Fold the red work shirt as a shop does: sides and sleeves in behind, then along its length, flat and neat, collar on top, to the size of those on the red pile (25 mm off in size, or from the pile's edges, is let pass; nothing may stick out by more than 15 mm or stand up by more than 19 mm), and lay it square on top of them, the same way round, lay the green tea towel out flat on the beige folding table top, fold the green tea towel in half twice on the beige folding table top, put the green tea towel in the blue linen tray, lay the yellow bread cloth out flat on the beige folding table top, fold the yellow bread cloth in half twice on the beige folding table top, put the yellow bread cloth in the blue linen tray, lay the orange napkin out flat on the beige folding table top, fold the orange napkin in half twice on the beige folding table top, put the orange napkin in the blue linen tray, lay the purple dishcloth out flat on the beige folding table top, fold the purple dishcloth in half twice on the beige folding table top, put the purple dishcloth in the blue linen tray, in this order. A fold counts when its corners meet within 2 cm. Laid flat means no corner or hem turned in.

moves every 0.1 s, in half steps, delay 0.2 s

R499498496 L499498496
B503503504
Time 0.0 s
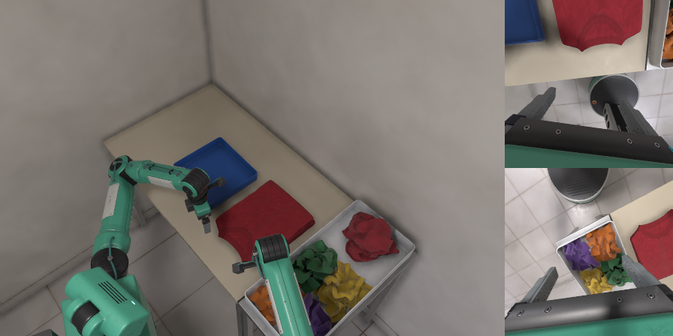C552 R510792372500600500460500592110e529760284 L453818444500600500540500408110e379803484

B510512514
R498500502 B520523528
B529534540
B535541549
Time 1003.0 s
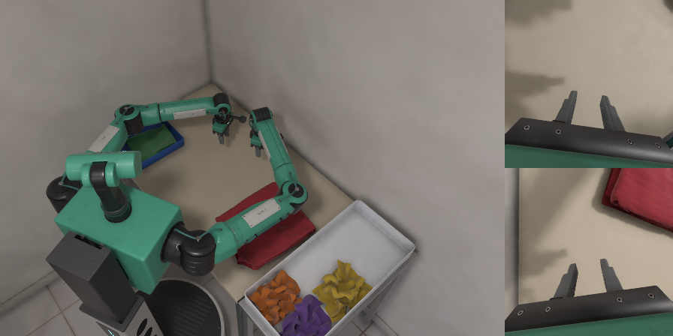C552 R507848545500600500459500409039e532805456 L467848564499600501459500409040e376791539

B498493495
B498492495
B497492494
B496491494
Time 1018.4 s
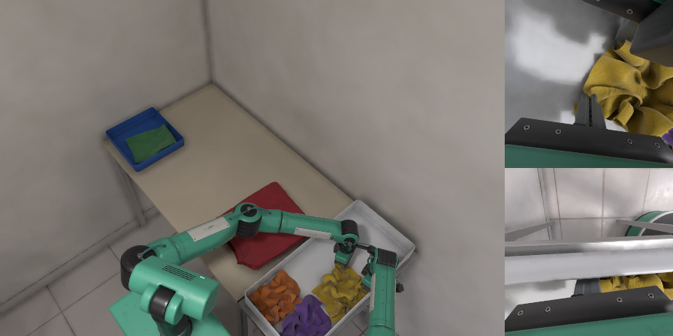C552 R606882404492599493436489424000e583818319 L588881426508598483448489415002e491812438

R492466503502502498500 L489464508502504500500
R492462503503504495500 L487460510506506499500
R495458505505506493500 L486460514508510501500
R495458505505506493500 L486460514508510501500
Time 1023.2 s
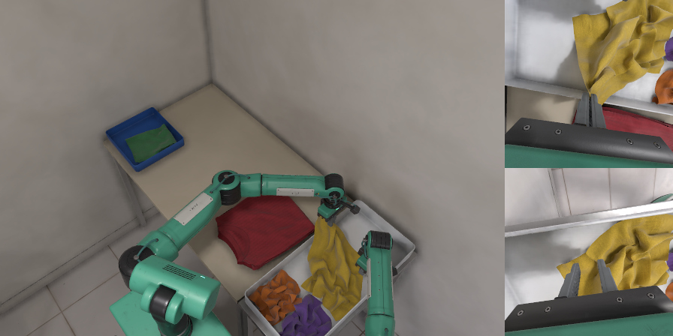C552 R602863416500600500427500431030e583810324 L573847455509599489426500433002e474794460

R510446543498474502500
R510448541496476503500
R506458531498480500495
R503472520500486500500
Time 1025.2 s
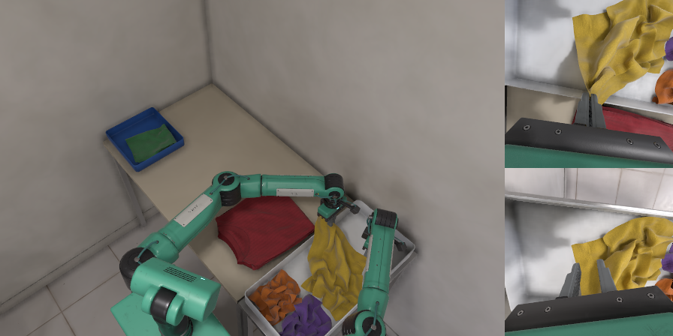C552 R606854428498600497446496416028e576805341 L573847455509599489426499433002e474796460

R498528498e495528511 Le509518495
R498534498e493536511 Le511522494
R499534496e493538511 Le511520494
R497526496e493532511 Le509514493
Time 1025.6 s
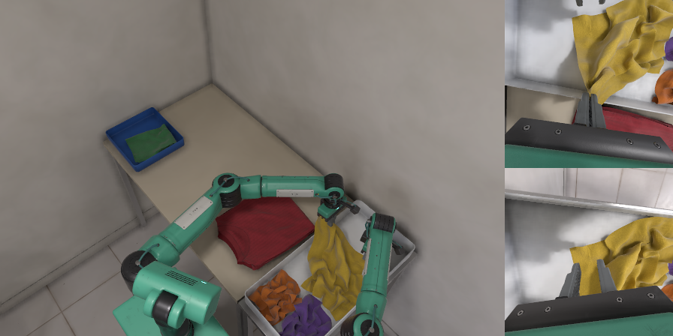C552 R606861428498600497446496416028e576811341 L573847455509599489426500433002e475800460

R497522496e495524511 Le509514495
R498524498e495524511 L498498498e509514491
R498526498e495532511 Le509520491
R498522498e495532509 Le509520491
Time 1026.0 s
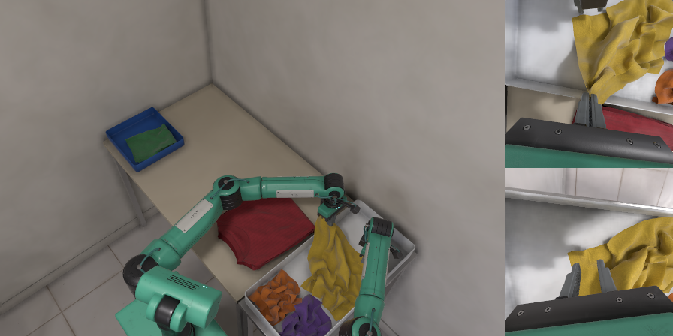C552 R606868428498600497446496416028e576817341 L573847455509599489426500433002e475802459

R498514498 L498498498
R497506496
R497502496
hold
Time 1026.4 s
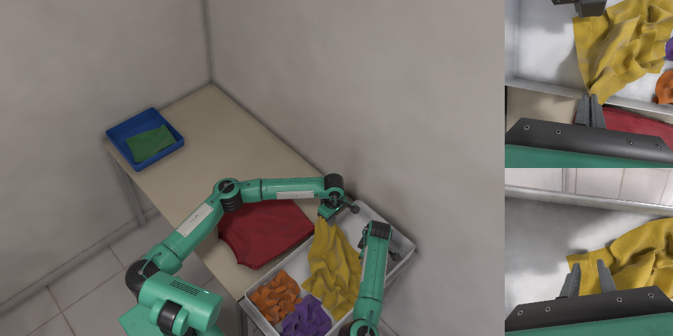C552 R606872428498600497446496416028e576821341 L573847455509599489426499433002e475804459

hold
hold
Re493506511 Le509508493
hold
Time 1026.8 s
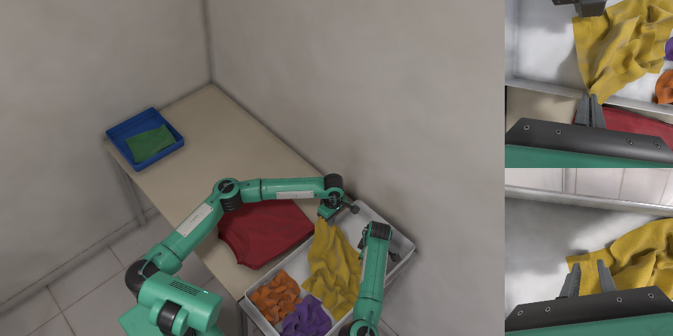C552 R606872428498600497446496416028e576822341 L573847455509599489426500433002e475804459

hold
hold
hold
hold
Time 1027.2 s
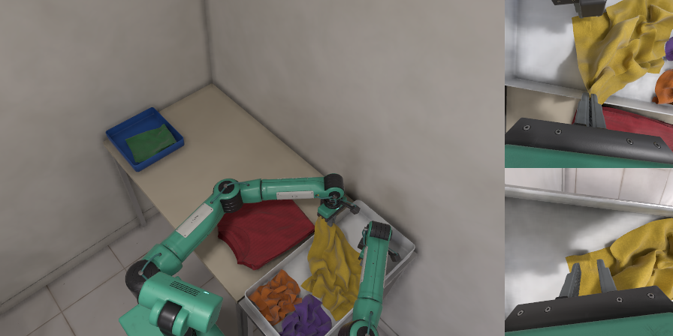C552 R606872428498600497446496416028e576822341 L573847455509599489426499433002e475805459

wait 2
R498500500
R501500504500500500504
R503502508
R506506513
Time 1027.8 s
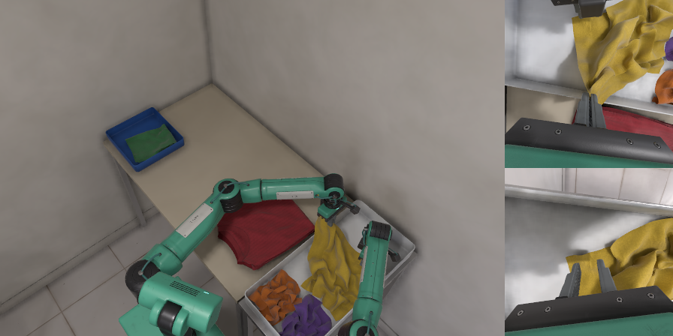C552 R606873428498600497446496416028e576822341 L573847455509599489426500433002e475805459

R508508517500500498500
R509510519
R510510517
R510512515
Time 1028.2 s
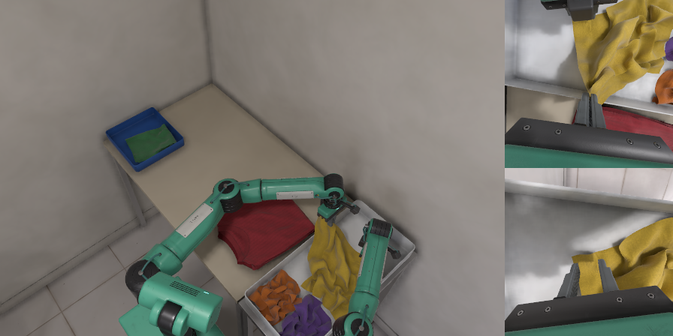C552 R608874432498600497446496416032e572821346 L573847455509599489426500433002e475805459

R508514513
R503516510
R500516502
R497514496
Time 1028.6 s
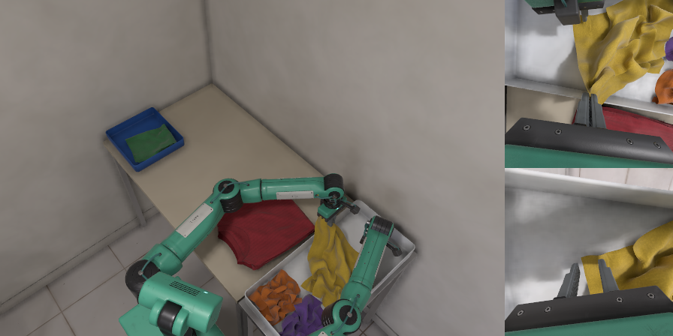C552 R611878436498600497446496416032e565820355 L573847455509599489426500433002e475805459

R497512494
R495508495
hold
hold
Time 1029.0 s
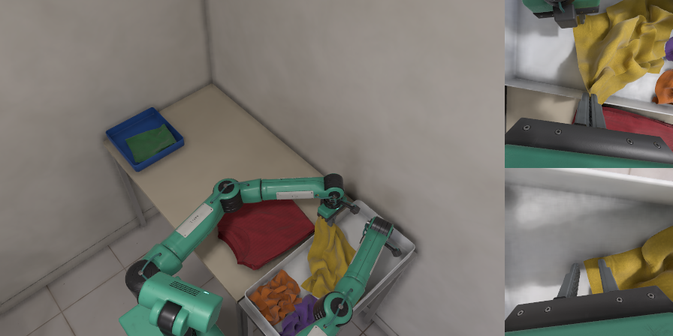C552 R611881437498600497446496416032e558819362 L573847455509599489426500433002e475805459

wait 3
R495498491
R495500491
R493504491
R493504491
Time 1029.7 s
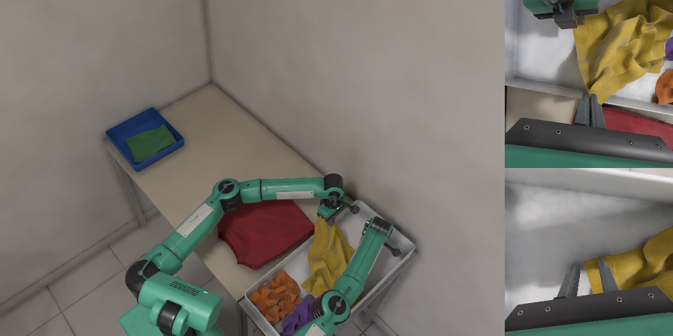C552 R611881437498600497446496416032e557819362 L573847455509599489426500433002e475805459

R495504491
hold
hold
hold
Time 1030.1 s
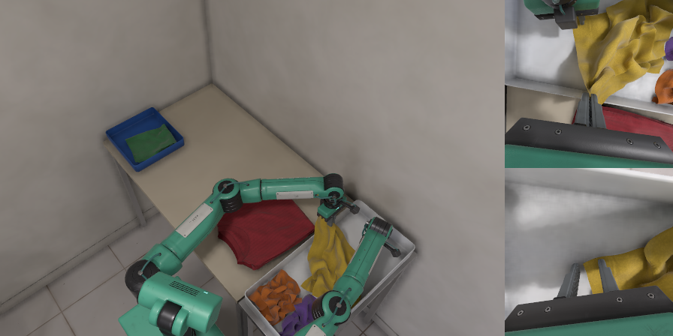C552 R611882437498600497446497416032e558820362 L573847455509599489426500433002e475805459

hold
hold
R495502491
hold
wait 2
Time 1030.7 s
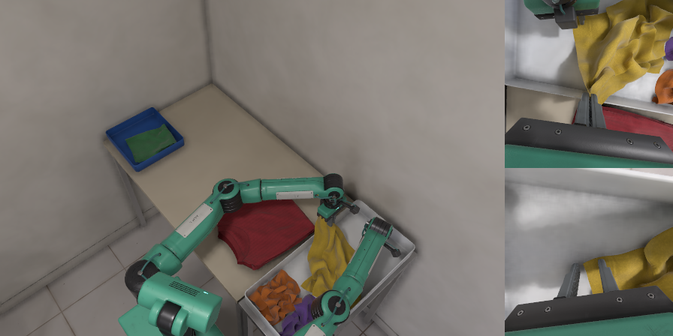C552 R611882437498600497446497416032e557819363 L573847455509599489426500433002e475805459

hold
R495504491504500497500
hold
hold
R493504493500502500496
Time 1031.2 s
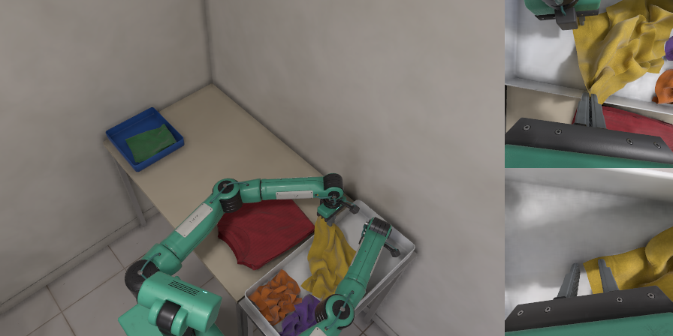C552 R611882437500600498446499416032e561821359 L573847455509599489426500433002e475805459

hold
R495504491500500500496
R495504491
R495506491500500500497
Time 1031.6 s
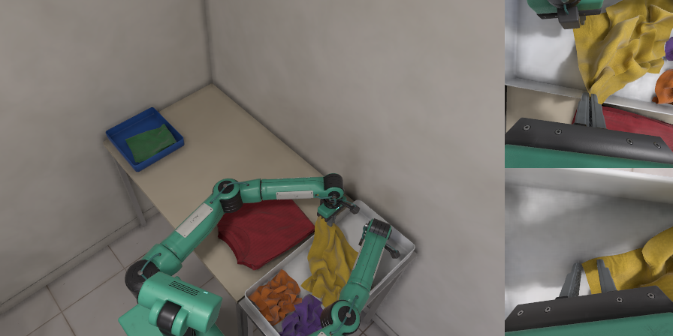C552 R611882436500600499445499416024e564822355 L573847455509599489426500433002e475805459

R493506491
R493504491500500502496
R495504491
R495504491500500500497
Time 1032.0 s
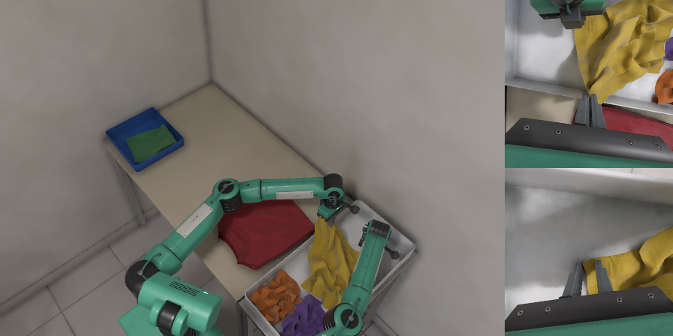C552 R610882435499600499446499416017e567823353 L573847455509599489426500433002e475805459

R495506491
R495504491498500500496
hold
R495504493498500502496
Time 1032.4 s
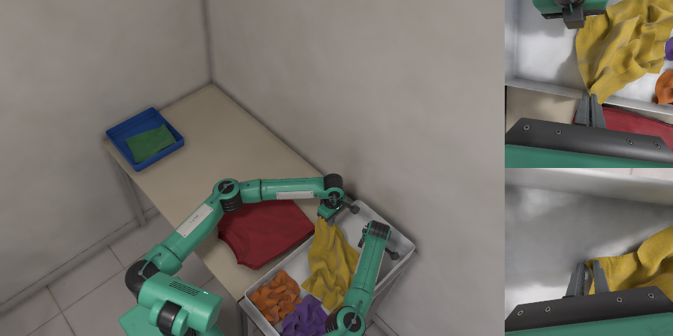C552 R610882434499600498446498416012e568824351 L573847455509599489426500433002e475805459

R495506491
R495504491498500500497
hold
R495504495496500503500
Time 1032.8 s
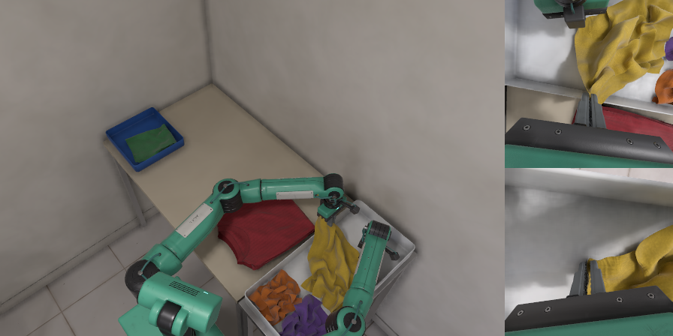C552 R609882434499600497446497416002e568824351 L573847455509599489426500433002e475805459

R495506495
R495504495496500503500
hold
hold
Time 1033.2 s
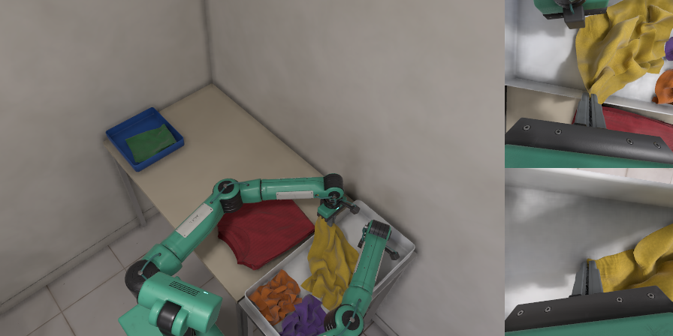C552 R609882433497600496446495416002e567823353 L573847455509599489426500433002e475805459

hold
R495496493 L498496498
R495486491 L497492496
R492466487500502500500 L495488493
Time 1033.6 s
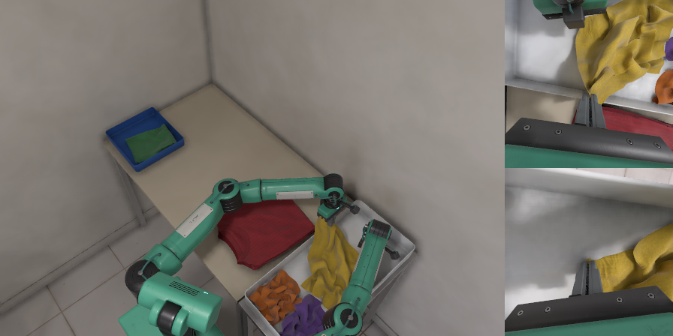C552 R609882433497600495446494416002e566823353 L573847455509599489426500433002e475805459

R491448481502506500500 L491482491502502502500
R488434469502510498500 L486480490507502505500
R485430464504514497500 L486478486509502507500
R484426460504516497500 L486478486509502507500
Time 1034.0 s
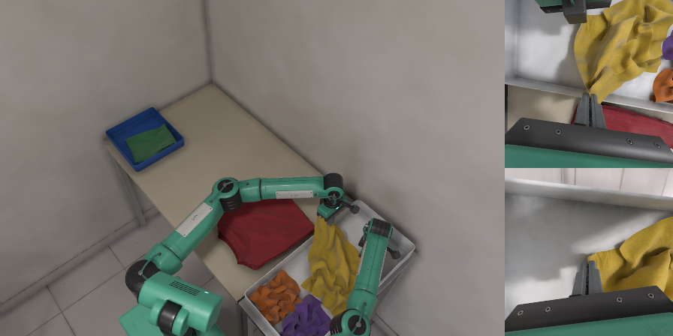C552 R608875431497600496444495418002e571821348 L572845454508599490425500433002e475804459

R484426460504518497500 L484476488509502507500
R485426462504518497500 L484474488509504507500
R483428462504516499500 L484472486507504507500
R480426460502514500500 L482470486505502505500
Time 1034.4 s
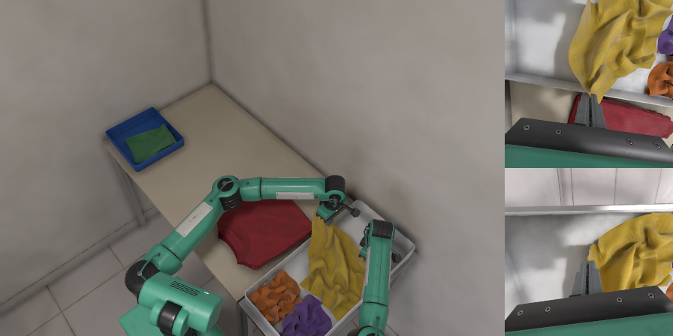C552 R605858422500600499433499426002e582817333 L569840451503600498424500435002e475799458

R478426461500510500500e516466470 L482468484
R476428461500508500500e514450468 L480466485502500502500e500496500
R475428461500506500500e514436466 L480462485e496486501
R473430461500506500500e510430468 L479462483500500500500
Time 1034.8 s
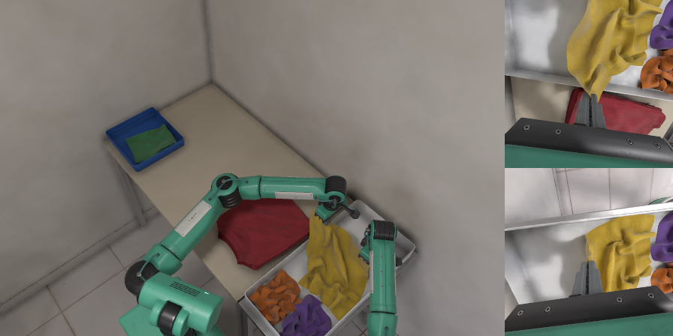C552 R601843414501600500427501431002e586810324 L565834448500600500424500435002e474796459

R473432461498506502500e506430467 L477462483
R477436465498506502500e502436469 L480466485
R482446470500506502500e499444476 L484468488e494474499
R485464478 L489482491e494476497
